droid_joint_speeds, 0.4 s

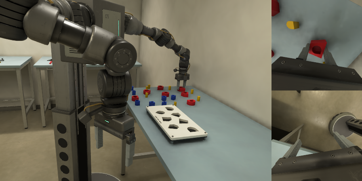R joints 103 76 -125 123 -69 -9 -114, 346 -476 1007, 0 0 -100, -92 38 0, 110. L joints 72 56 -122 39 -49 26 35, 452 701 880, 0 0 -100, 78 63 0, 46. Torso joints 884. Base. Camera 538 -934 1357, -27 91 -31, 96 29 4

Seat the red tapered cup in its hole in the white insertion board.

[0.00, -0.01, 0.00, -0.01, 0.00, 0.00, 0.00, 0.00, 0.42, 0.26, 0.00, 0.90, -0.20, -0.51, -0.36, 0.62, 0.000, 0.000, 0.000, 0.000]
